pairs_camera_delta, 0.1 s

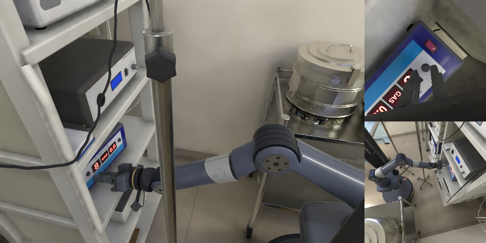R -270 182 803, -96 2 28, -27 11 -96, 20. Camera 726, -1 -78 -62

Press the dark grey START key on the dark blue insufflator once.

position x=+41 y=-1 z=-12 rotation rx=-0.1 ry=+0.0 rz=-0.1 grip=+40
